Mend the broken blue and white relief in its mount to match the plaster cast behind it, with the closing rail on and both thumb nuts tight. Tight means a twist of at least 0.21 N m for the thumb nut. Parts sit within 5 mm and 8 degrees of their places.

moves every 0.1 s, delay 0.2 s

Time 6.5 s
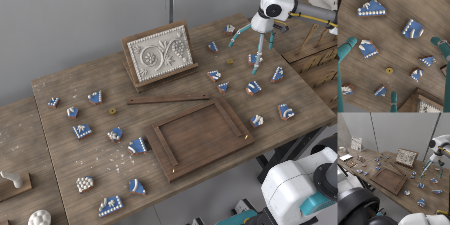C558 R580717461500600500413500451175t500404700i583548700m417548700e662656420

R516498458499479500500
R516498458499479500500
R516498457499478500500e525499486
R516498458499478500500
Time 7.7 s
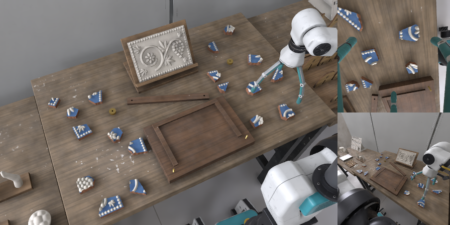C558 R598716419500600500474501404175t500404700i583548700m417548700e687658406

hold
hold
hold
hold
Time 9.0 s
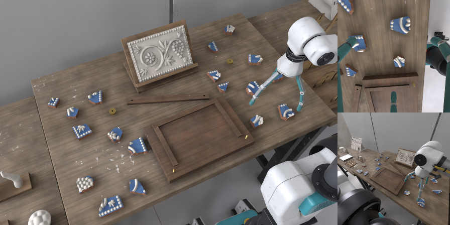C558 R590714407501600500486500401175t500404700i583548700m417548700e682653410

R447490475
R447489474e444484517
R447487474
R447487474
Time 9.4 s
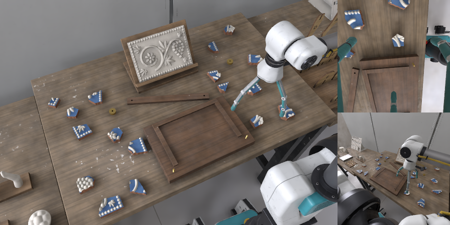C558 R572710399501600500486500401175t500404700i583548700m417548700e662648419

R448488475
R448488478
R452488479e449487501
R458490481
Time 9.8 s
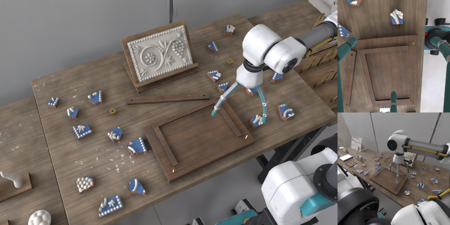C558 R554706390501600500486500401175t500404700i583548700m417548700e640642423

R470494486
R482495492
hold
hold
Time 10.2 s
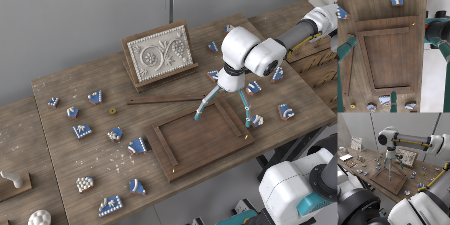C558 R540704384501600500486500401175t500404700i583548700m417548700e623638423

hold
hold
hold
B500503500
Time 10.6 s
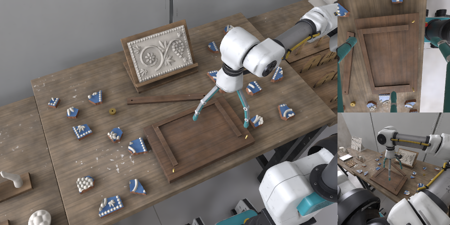C558 R540703384500600499486500401175t500404700i583548700m417548700e622638423

B500512500
B500525500
B500538499
B500550499
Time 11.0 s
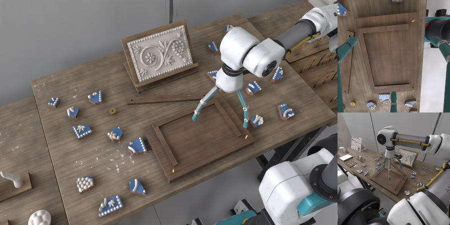C558 R538703384500600499486499401175t500404700i583548700m417548700e620638422

B500558499
B500564500
B500567500
B500567499
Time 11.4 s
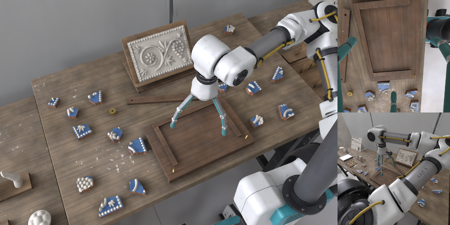C558 R517703375500600500486500401175t500404700i583548700m417548700e600637415

B500564499
B500559500
B500551500
B500541500
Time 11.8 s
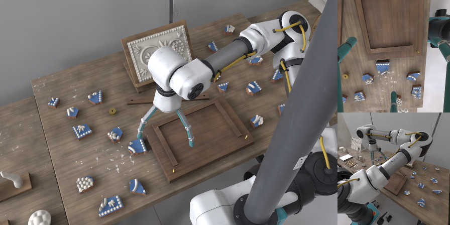C558 R492703365501600500485500401175t500404700i583548700m417548700e577638405

B500530500
B500517500
R504499500
hold
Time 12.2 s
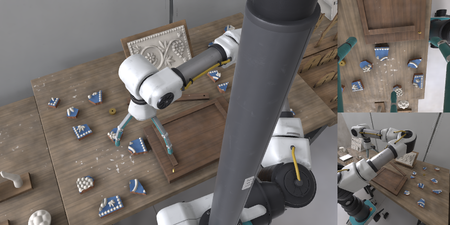C558 R477703359501600500485500401175t500404700i583548700m417548700e562638399

hold
hold
hold
hold
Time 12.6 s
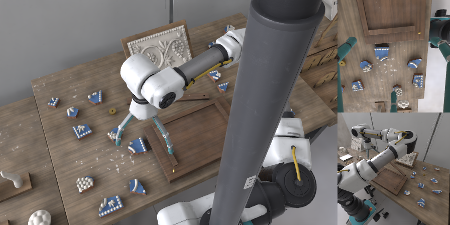C558 R478703360500600499485499401175t500404700i583548700m417548700e561638398

hold
hold
hold
hold
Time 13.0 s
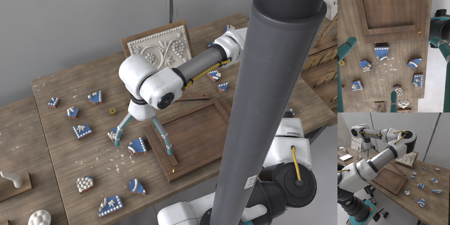C558 R477703359500600499485500401175t500404700i583548700m417548700e560638398

R497500496
R493502492
R483506481
R473511470
R465515461
